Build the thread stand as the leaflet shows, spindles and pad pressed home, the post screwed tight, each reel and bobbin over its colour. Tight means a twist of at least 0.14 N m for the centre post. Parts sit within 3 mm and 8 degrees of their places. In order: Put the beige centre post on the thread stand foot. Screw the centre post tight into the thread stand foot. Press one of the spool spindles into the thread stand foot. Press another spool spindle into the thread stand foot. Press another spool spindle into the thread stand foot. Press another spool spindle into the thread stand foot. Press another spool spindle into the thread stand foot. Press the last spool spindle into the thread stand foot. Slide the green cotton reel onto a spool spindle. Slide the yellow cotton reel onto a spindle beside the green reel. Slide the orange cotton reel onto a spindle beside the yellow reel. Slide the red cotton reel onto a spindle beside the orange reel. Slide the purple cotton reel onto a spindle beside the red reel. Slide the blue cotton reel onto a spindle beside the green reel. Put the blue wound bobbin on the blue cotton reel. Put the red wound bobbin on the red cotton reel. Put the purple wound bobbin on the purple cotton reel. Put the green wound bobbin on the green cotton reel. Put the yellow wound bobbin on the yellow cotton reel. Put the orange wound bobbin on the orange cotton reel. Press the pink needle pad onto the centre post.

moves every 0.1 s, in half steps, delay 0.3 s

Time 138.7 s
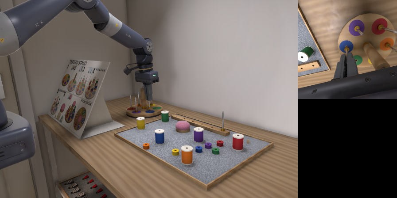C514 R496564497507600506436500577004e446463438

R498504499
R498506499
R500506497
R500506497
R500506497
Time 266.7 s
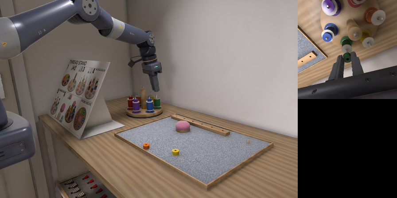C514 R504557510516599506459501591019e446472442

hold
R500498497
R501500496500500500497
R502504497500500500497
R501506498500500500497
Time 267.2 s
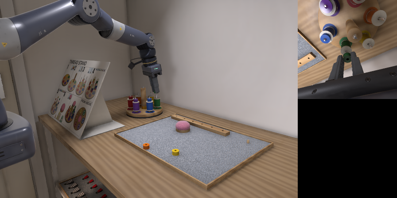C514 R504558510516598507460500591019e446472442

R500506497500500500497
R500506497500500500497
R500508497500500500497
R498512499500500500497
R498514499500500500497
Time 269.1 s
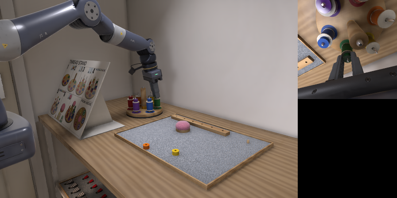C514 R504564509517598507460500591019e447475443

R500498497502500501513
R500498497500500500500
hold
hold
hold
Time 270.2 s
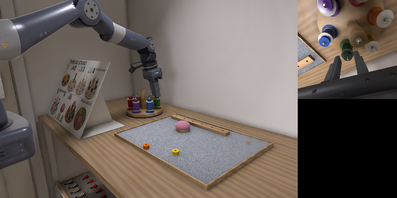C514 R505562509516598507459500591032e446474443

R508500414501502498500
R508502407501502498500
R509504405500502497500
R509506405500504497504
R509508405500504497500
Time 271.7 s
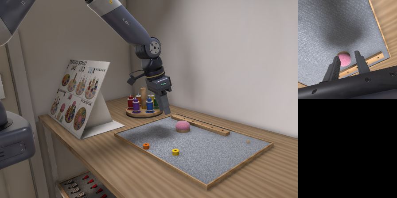C514 R510563446522597508465500594036e451442410

R508518407500502497500
R506518410500504497500
R507520416
R506520428501502498500
R505524439
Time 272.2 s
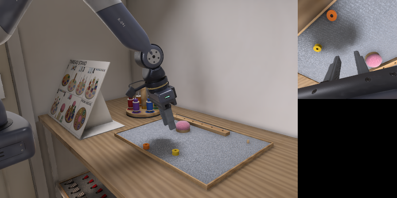C514 R513568419525597509467500594034e456440398

R503528462
R500534480
R499530494
R498524499
R499512502
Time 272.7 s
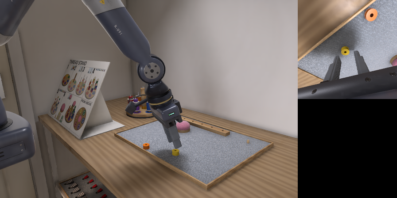C514 R514575401526596509469500595034e461443388

hold
hold
hold
hold
hold
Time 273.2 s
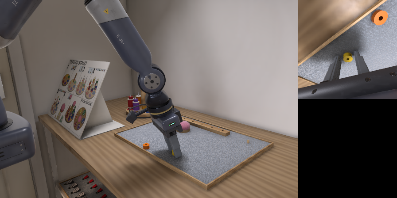C514 R514580400526596509469500595034e464447388

R499500502
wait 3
R500498500501502498497
hold
R498498499500500500497
R498498499500498500497
hold
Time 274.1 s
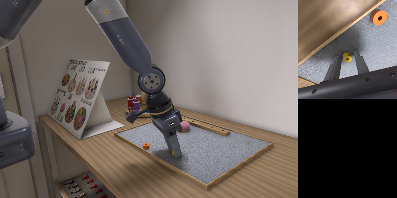C514 R514580401526596509469500595033e464447389

R498500499500500500497
hold
R500500500500500500497
hold
R497498500500500500497
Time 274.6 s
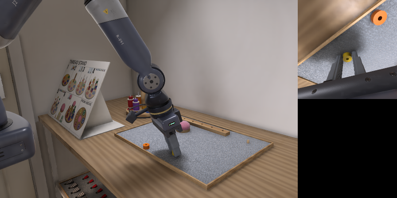C514 R514580401526596509469500595025e464447388

hold
R498498499498500499497
hold
R500500500500500500497
R500500500500500500497
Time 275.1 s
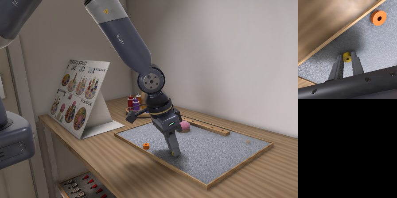C514 R514580401526596509469500595020e464447389

R498498499500500500497
R498498499500500500497
R498498499500500500497
R498500499500500500497
R498500499500500500497
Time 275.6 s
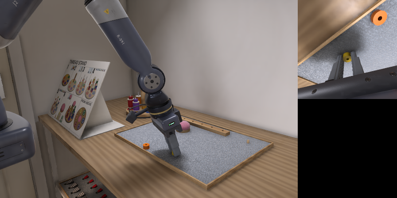C514 R514580401526596508469500595020e464447389

R500500500500500500497
R500500500500500500497
R498500499500500500497
R498500499500500500497
hold
R498500499500500500497
R498498499500500500497
R498492499500500500497
R500484500500500500497
R499476509500500500497
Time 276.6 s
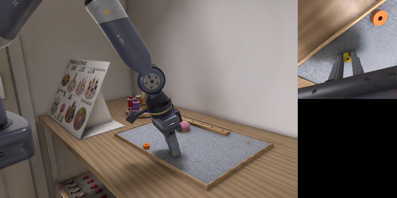C514 R514580401526596508469500595020e464447389

R498472523500498500497
R498472540500494500497
R498474558500490500497
R496474574500490500500
R494472582500488500500
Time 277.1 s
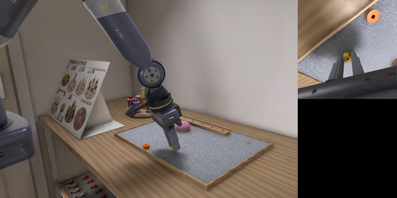C514 R514576403526596508469500595020e462444390

R494474587501488498497
R494476587503488500500
R492478586502488501497
R491478587500486500497
R491478587500486500497
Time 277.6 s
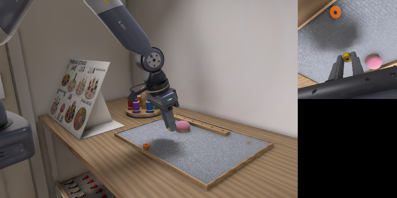C514 R513569423526596511459501591020e456441400

R491478587502486501500
R490478589502486501500
R490480589501486498500
R488480588501488498497
R487480587500486500497
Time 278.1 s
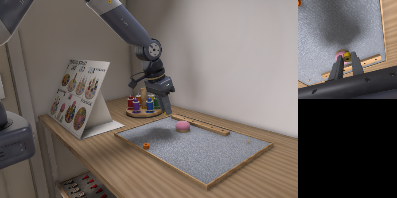C514 R512563447523596514448500586020e451442410

R487482587500486500497
R485482588502486501500
R484482587502486501500
R483484584500486500500
R485484585501486498497
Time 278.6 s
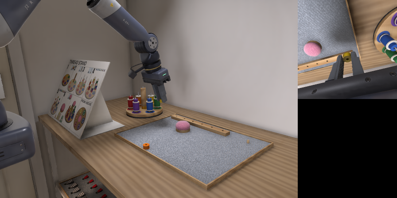C514 R509558471522596516438501578020e448445420

R484486587501486498497
R481486587500484500497
R480488585502484501497
R481492580503486500500
R482496573501488498500
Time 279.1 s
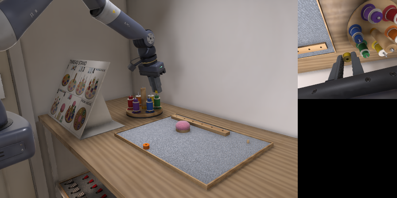C514 R505554495520596519428501570020e445453431

R479500566500488500497
R482506559500490500497
R485514544502492501497
R492522529503494500497
R495524514501496498497
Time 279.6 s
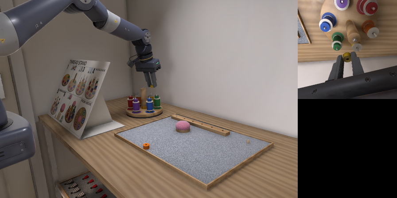C514 R500553516517596521420501560020e443465441

R498520503500500500497
R501510498502500501497
R502502497502500501497
R500498497500500500497
R498498499500500500497
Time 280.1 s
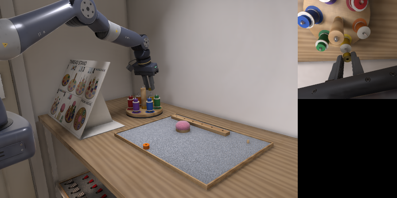C514 R498558524516596522417501556020e443473445

R500498497500500500497
R501500496500500500497
R498502496501500498497
R498504496501500498497
R500504497500500500497
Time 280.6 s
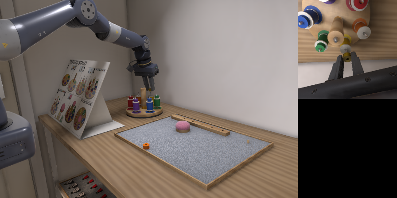C514 R498559524515596523417500556020e443474445

R500506497500500500497
R500508497500500500497
R498510499500500500497
R500514497500500500497
R500514497500500500497
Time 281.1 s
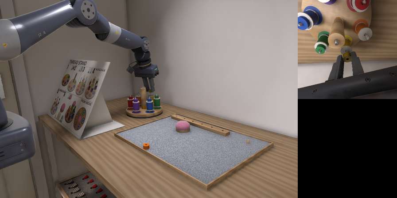C514 R498560524516596523417500556020e443474445

R500512497500500500497
R501506498500500500497
R501500498500500500497
R500498497
R498498499500500500497
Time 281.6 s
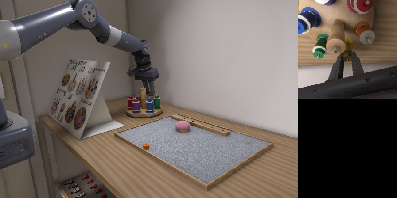C514 R498564524516596522417501556020e443476446

R498498499500500500497
R500498497500500500512
hold
hold
hold
